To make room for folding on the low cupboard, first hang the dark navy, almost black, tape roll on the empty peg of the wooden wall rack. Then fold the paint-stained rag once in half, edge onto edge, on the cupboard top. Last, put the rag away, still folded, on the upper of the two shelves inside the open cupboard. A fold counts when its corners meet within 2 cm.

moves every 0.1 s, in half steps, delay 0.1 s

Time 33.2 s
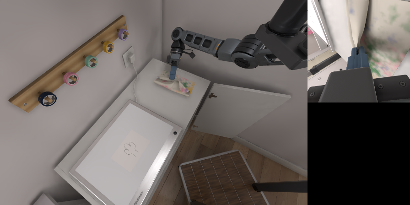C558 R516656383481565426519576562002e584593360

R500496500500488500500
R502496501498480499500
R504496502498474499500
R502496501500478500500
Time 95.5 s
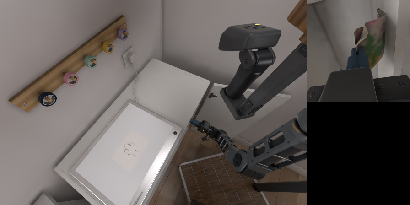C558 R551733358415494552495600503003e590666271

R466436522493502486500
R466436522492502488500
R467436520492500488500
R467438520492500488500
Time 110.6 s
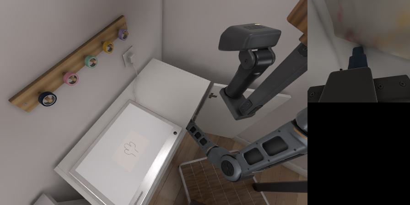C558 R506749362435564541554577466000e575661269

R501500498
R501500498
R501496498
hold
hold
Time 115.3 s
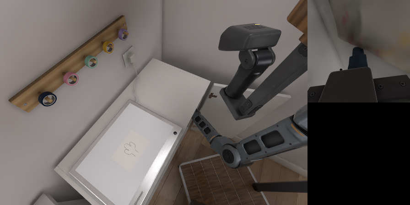C558 R517747380435564541554577466000e581666282

R493468497
R496472500e481492489
R497480501e485494493
R499488502
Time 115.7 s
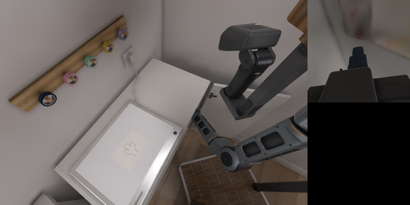C558 R515742380435565541555576466000e578664278

hold
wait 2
R501496498
Re495506496
Re493512492
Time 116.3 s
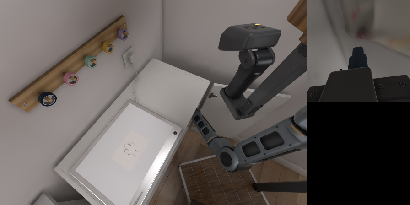C558 R515741380436565541555576466000e577664278

Re492518490
Re491522487
R498494499e490528484
R500494500e488530483
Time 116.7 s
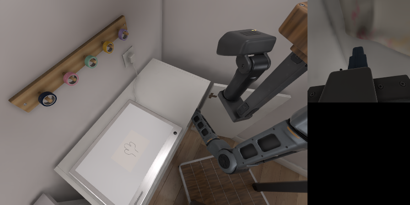C558 R515741380436565541555576466000e575667276

Re488532483
Re487534485
Re489534486
Re490532489
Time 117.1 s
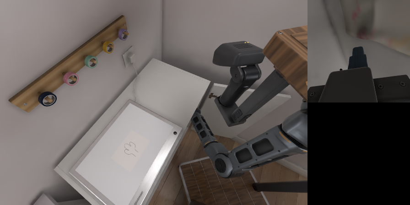C558 R515741380436565541555576466000e573674272

R500498500e492528490
Re493524492
Re494520493
hold
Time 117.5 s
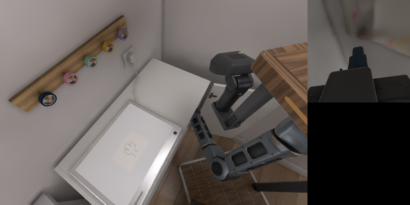C558 R515741380436565541555576466000e571680270

hold
hold
hold
hold
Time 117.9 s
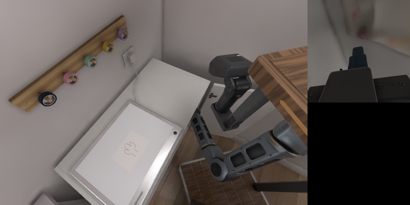C558 R515741380435564541555576466000e570682270

hold
R503498499e515512500
Re538522504
R503496499500502500500e553524509
R502496501e556520512
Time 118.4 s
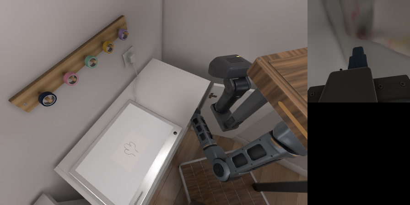C558 R515741380436564541555576466000e574684270

R502498501500500500500e554520516
Re552520517
Re549516518
Re546512519
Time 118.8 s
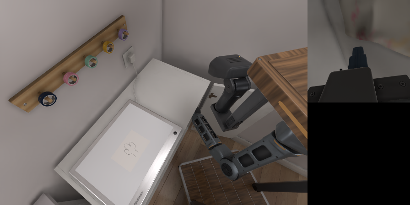C558 R515741380436565541555576465000e585688273

Re543510517
Re538510517
R502496501e534510518
Re523506513
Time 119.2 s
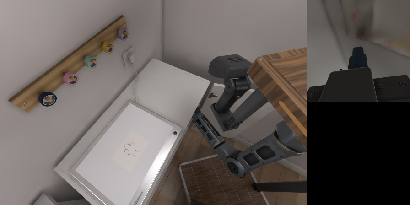C558 R515741380435565541554576465000e594690277

hold
hold
hold
R500496504500502500500
R500496511500504500500
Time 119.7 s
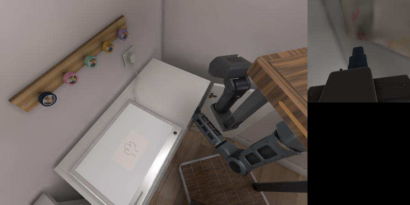C558 R515741380435565541554576465000e597691278

R502498521500506500500
R502498529502508501500
R502496538502512501500
R498496543500514500500
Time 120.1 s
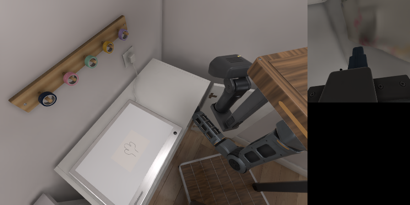C558 R515741384437564544553576463000e598692282

R496496547500514500500
R493498545502516501500
R485496544502520501500
R479498541501520498500
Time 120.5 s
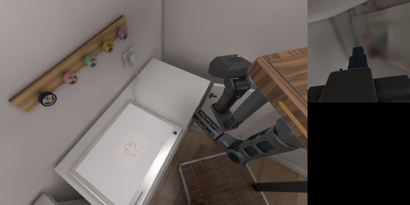C558 R514741394442564550548577458000e600693291

R477498540501520498500
R476496539502522501500
R472496538501524503500
R472496538499522502500
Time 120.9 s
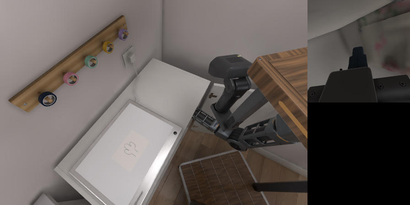C558 R509742403451565559542576451000e605692309

R475494535500520500500
R480494530502518501500
R485496519502514501500
R492496514500508500500
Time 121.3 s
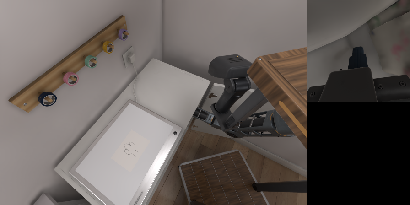C558 R504742410460564565534577446000e601688323

hold
hold
hold
hold
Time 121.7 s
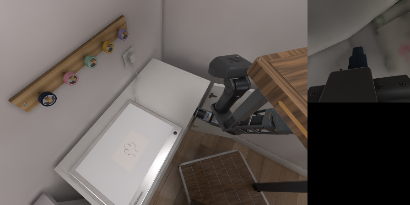C558 R502742412462564567532577444000e600687326

R503498499500504500500
R505502498500510500500
R510506498501518503500
R514510498501522503500
R514512498500520500500
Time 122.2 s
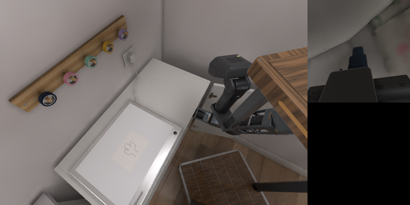C558 R503743412467564569528577442000e598687326

R511512496500516500500
R505508498500510500500
R503506499
R501502498
